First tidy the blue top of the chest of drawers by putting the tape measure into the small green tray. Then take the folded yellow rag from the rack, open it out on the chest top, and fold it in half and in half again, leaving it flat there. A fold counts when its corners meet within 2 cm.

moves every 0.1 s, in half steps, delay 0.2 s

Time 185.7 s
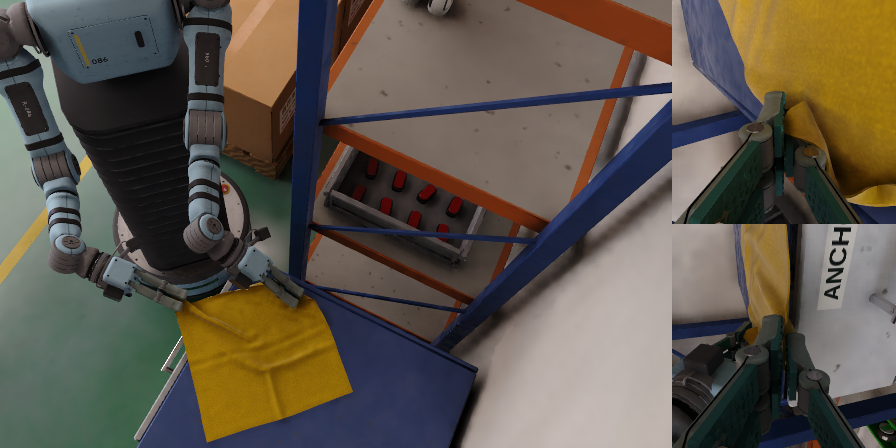C566 R444811340591528470473596509002e372810411 L503810343576554464451584523000e455784423

R516500510 L516506527
R511498507499498502500 L512506524
L508502515502498501500
L504496507503498503500
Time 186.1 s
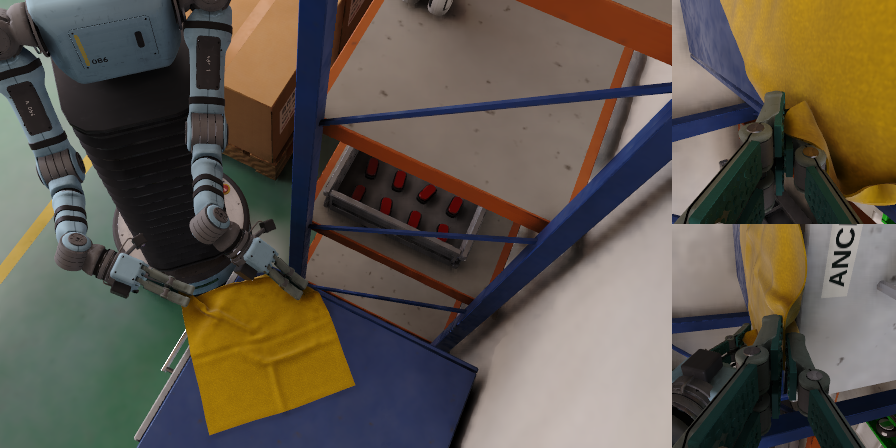C566 R447811342592529472473596509002e374810412 L506810348576555464451584523000e454792427

L500476508506496510500
L494460515507496514510
L488462522507496514500
L483472531507496514523
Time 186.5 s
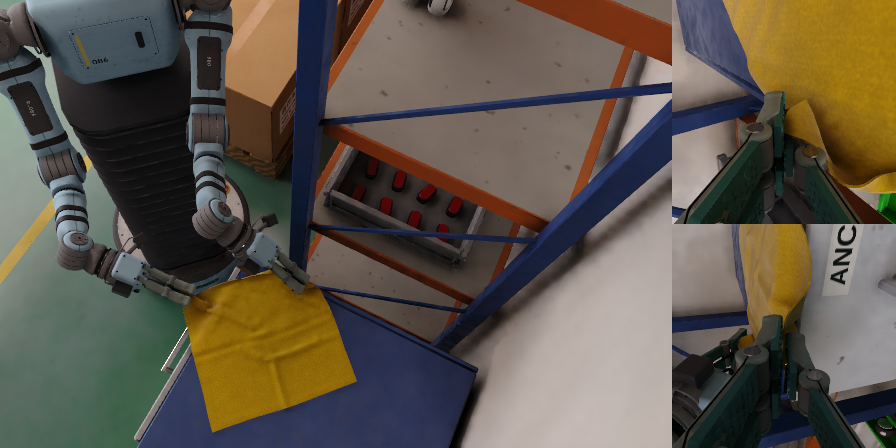C566 R448811342592529472473596509002e374810412 L506806350573560467445580525001e455790426

L482486537507496514500
L481494540507494514516
L485502533507494512500
L487506524506496508512
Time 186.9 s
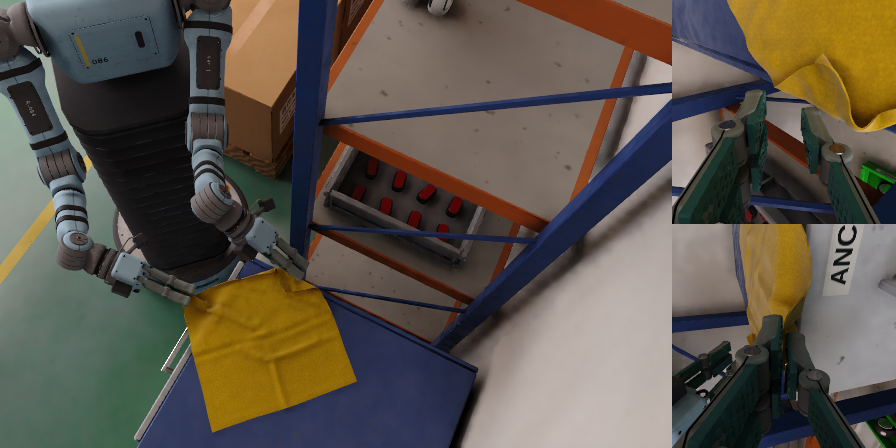C566 R447811342592529472473596509002e374810412 L502802357567568471437573526032e454791427

L492514514505498505500
L495520511503498503505
L498520506
L499516504
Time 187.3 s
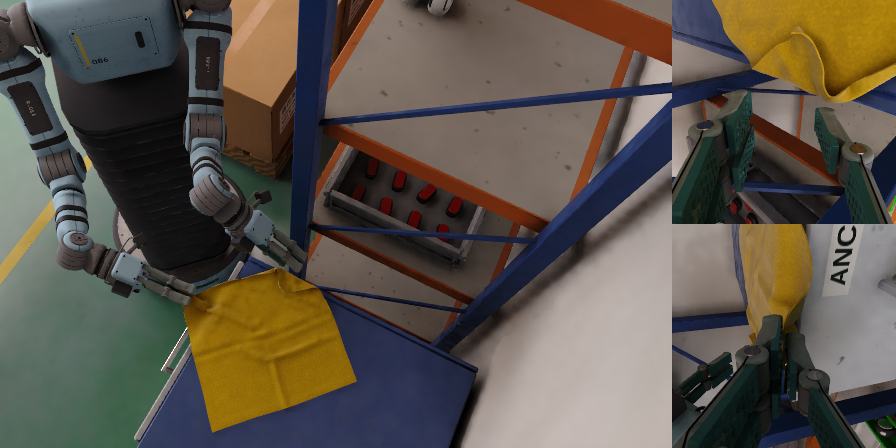C566 R447811342592529472473596509002e374810412 L500805361564572474434570527048e453792428

hold
R500500500
L500500500
hold
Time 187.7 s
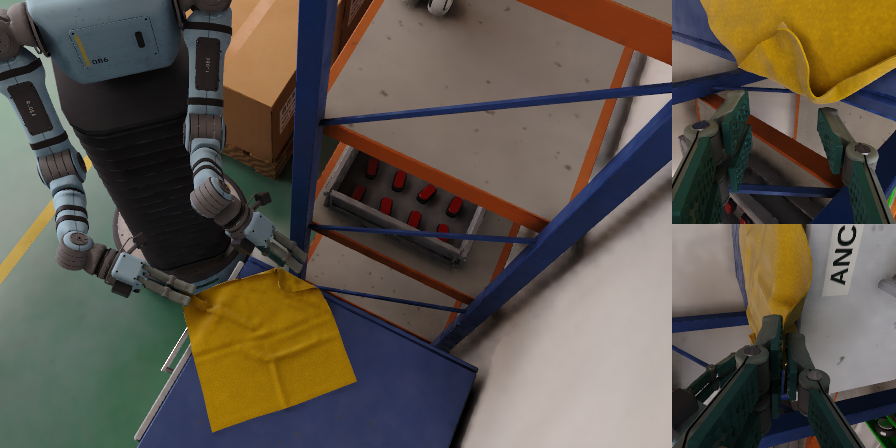C566 R447811342592529472473596509002e374810412 L500807361564572474433569527048e453793428

hold
L496494499499502502500
L492488498501504502496
L487482494501506504500
L484480491500508506493
L483484487500510508500
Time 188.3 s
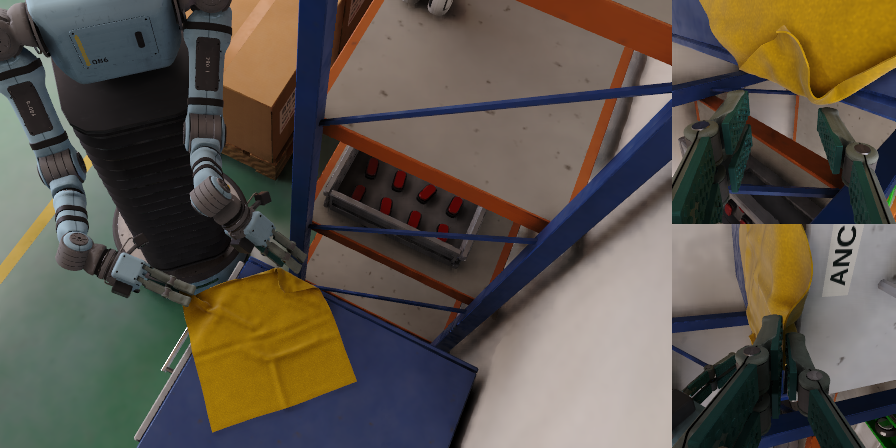C566 R447811342592529472473596509002e374810412 L500806361563573473433569528048e453793428

L481494485500510506490
L481502478500512506500
L483506473498514506497
L488510474497514503500
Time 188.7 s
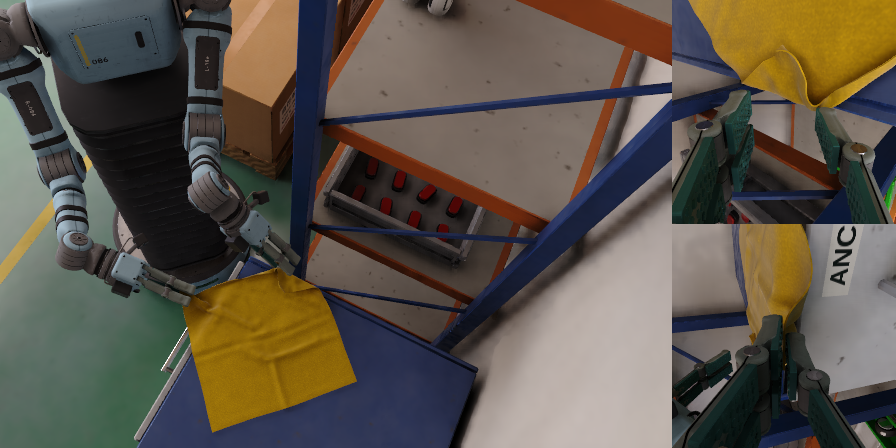C566 R447811342592529472473596509002e374810412 L495803358558576470432565533038e453790426

L496510478494512498500
L505510483494506492500
L512510485495502488500
L516508486493498488500
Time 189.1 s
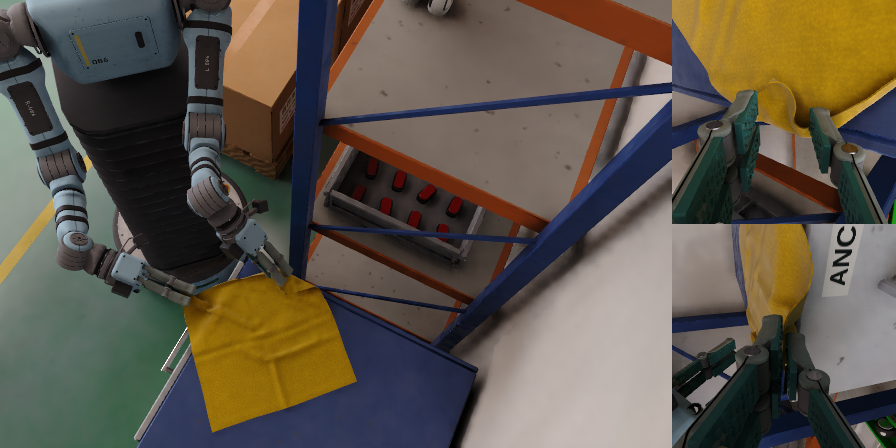C566 R447811342592529472473596509002e374810412 L494805352554575463435566538036e453790426

L516504488493498488497
L517502490493498488500
L517502492493496488500
L517500492493496488500
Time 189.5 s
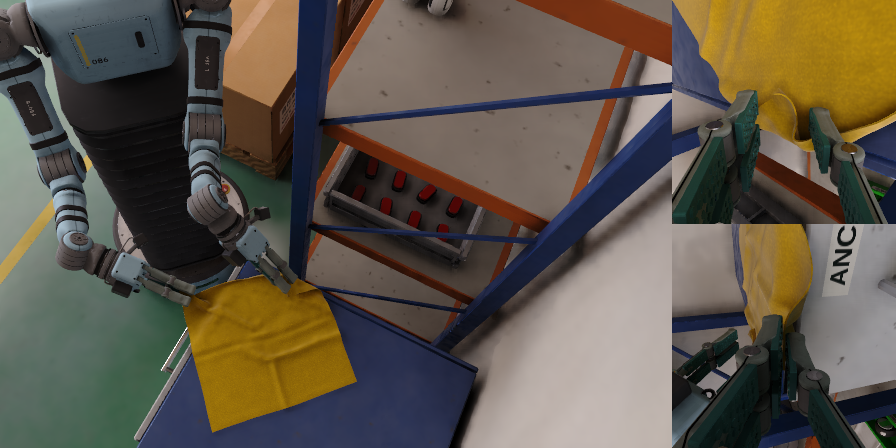C566 R447811342592529472473596509002e374810412 L497806350561569461440572535033e453791427

L514500493495496488500
L514500495496496491500
L509500496498498493500
hold
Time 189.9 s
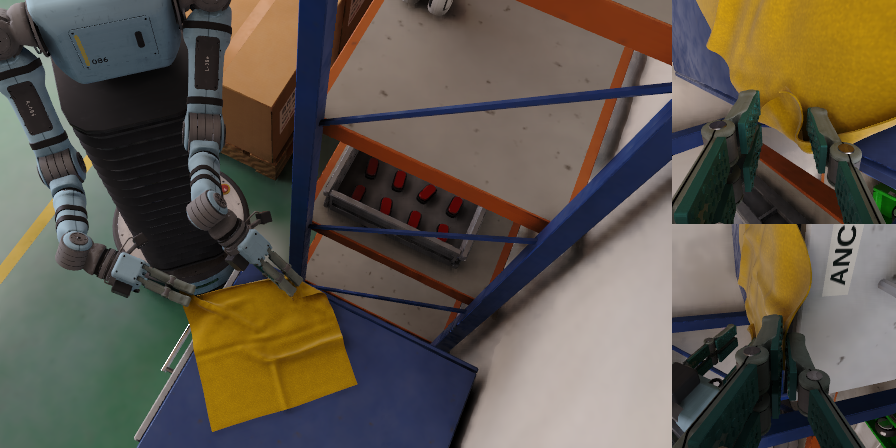C566 R447811342592529472473596509002e374810412 L500806348568562461445578530033e453791427

L502502501498500499500
hold
hold
L498500501501502502500
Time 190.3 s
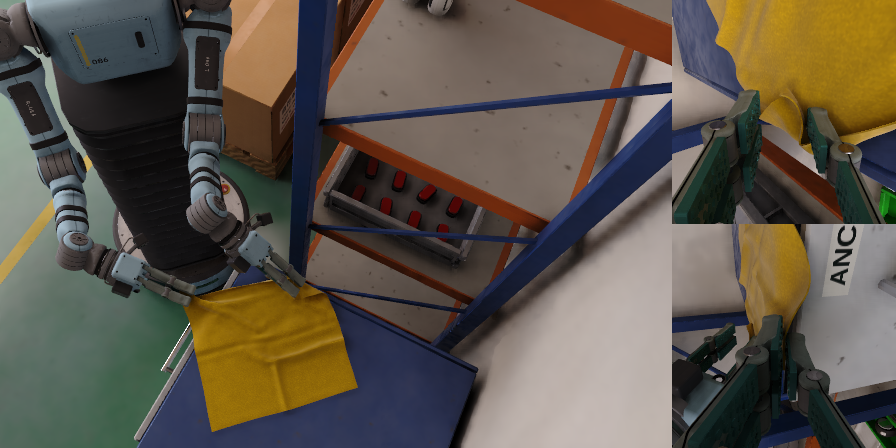C566 R448811342592529472473596509002e374810412 L501806348569561461447580529033e453791427

L493498502503504505497
L489494503502506507500
L486490505504508507500
L491484504514514502500
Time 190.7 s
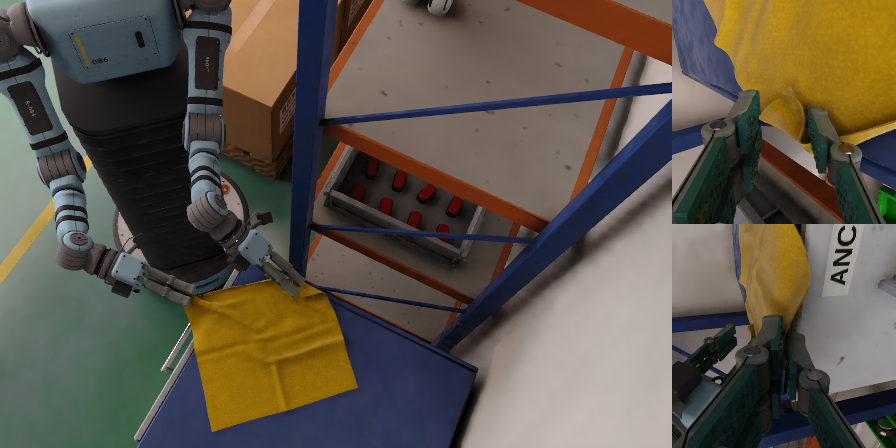C566 R447811342592529472473596509002e374810412 L500806348567563460445578530030e453792427

L496480501524522494500
L501476498531532492500
L503474497535540493500
L507478496537548493497
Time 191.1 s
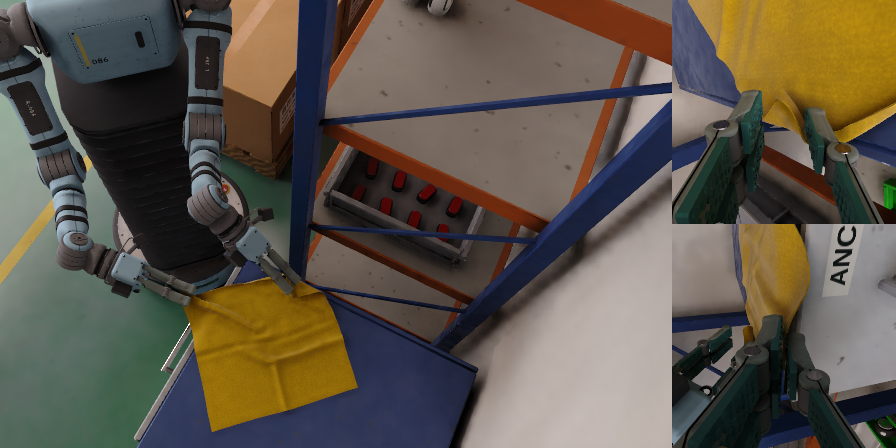C566 R447811342592529472473596509002e374810412 L498803349562567460450574546030e454789426

L508486494537554493500
L513492491538562491500
L515496490538568491500
L516498488538572491500
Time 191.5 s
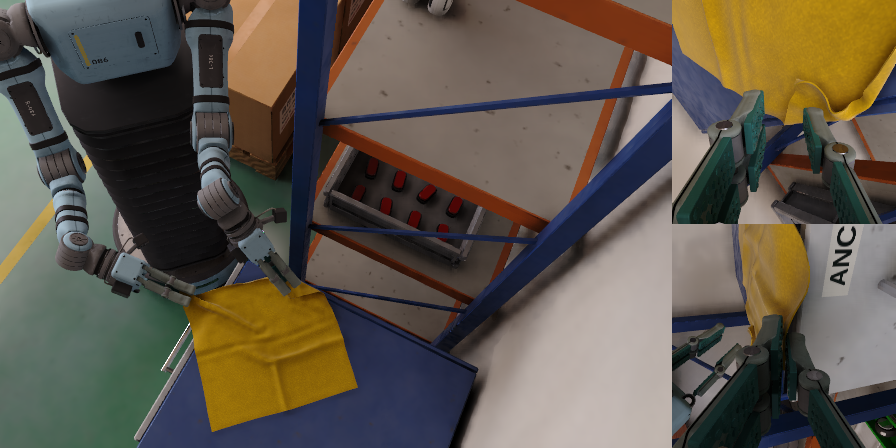C566 R447811342592529472473596509002e374810412 L499799348553574459472561574027e459785424

L515500490535570493500
L515502492531562494500
L512506493526552495500
L510514492520540495500
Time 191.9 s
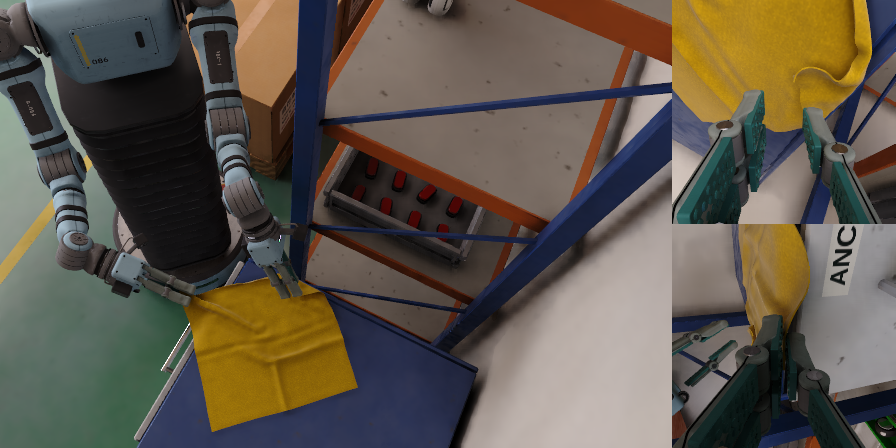C566 R447811342592529472473596509002e374810412 L503799345535584458522536591027e470775422

L508520494513530497500
L505520497509520498500
L502516499506514500500
L502508499
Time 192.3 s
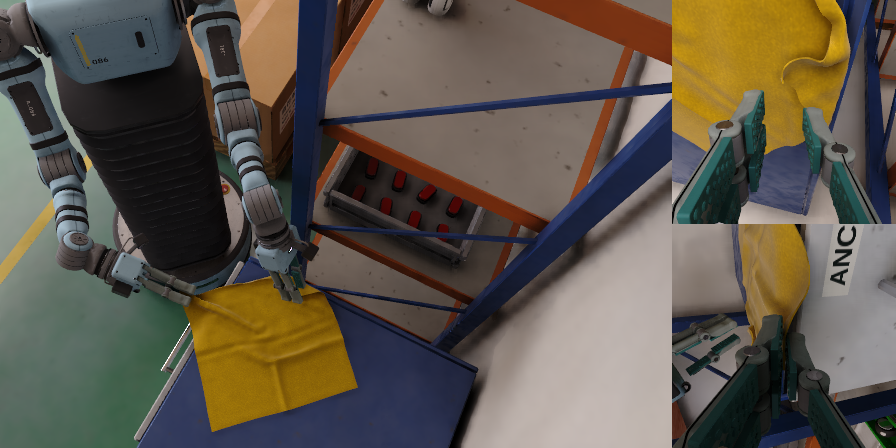C566 R447811342592529472473596509002e374810412 L505803344527589462547522586027e473768421

L502504501500502500500
L500500500
hold
L498500499500500500494
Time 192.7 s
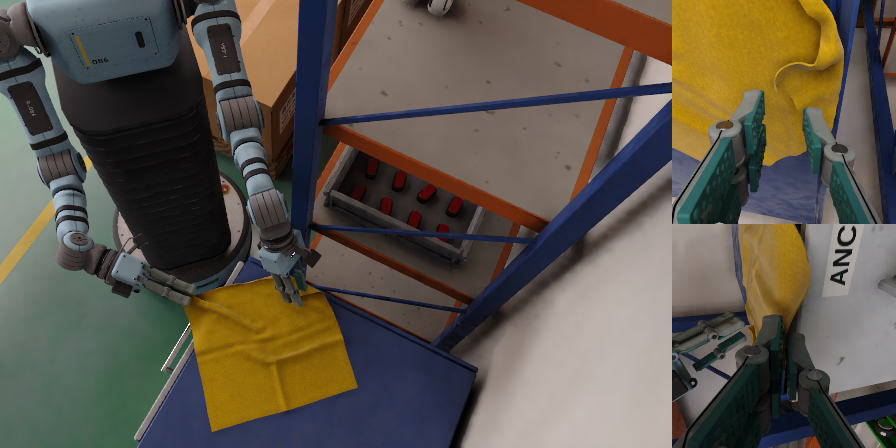C566 R448811342592529472473596509002e374810412 L505804344525589463551520584027e474768421

L491502502
L482504504500500500489
L481506503
L485508500
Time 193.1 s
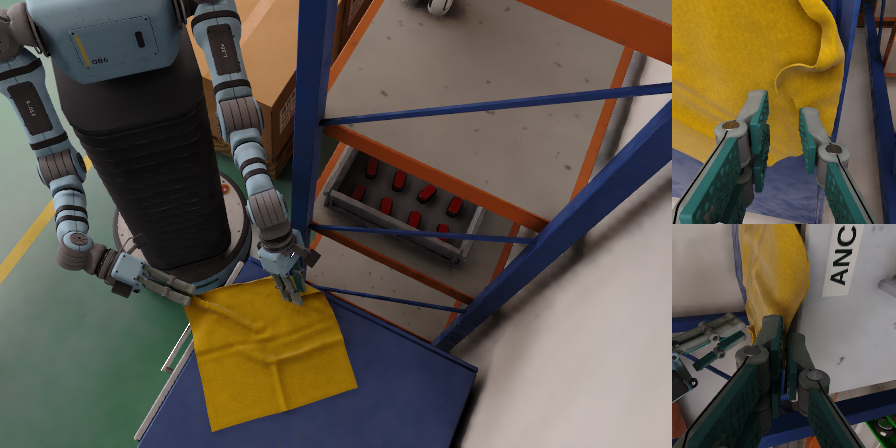C566 R447811342592529472473596509002e374810412 L504804344525589463551520584021e474768421

L492512500
L496514501
L500512500
L500510500
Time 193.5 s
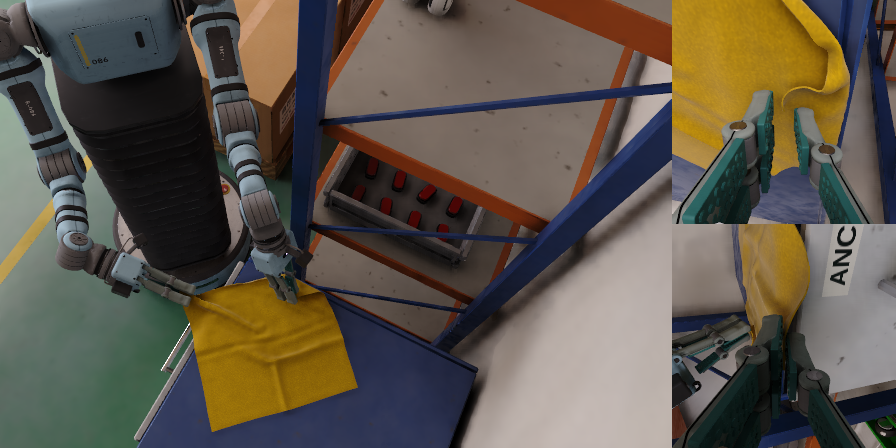C566 R447811342592529472473596509002e374810412 L501806344526589463551520584014e472771421

L500506500
hold
hold
L500500500500500500497
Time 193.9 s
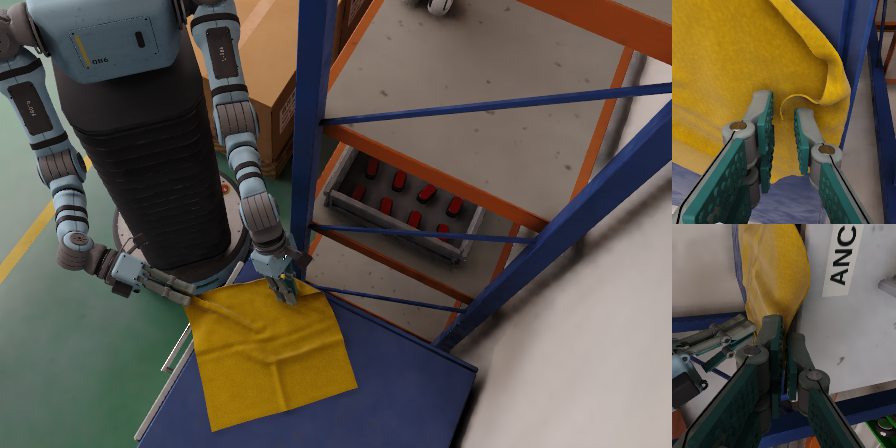C566 R448811342592529472473596509002e374810412 L501808344526589463551520584014e471772421

hold
L500500500500500500493
L498500499
L497500497500500500495
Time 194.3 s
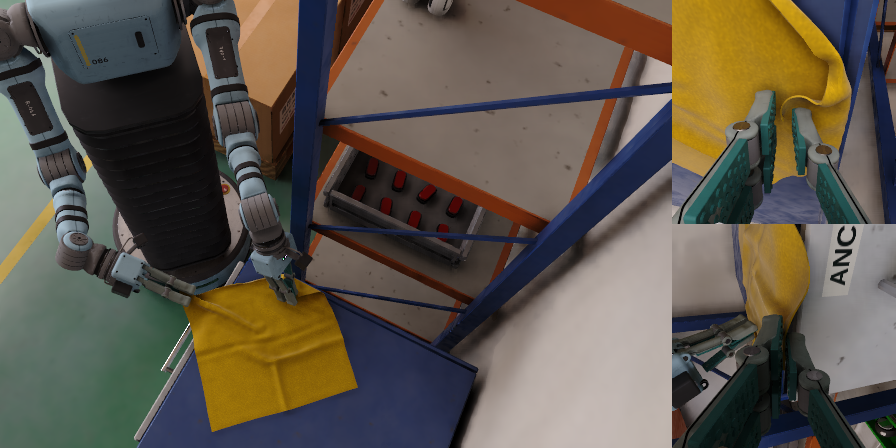C566 R447811342592529472473596509002e374810412 L501808344526589463551520584005e472772421

hold
L499500498
hold
hold
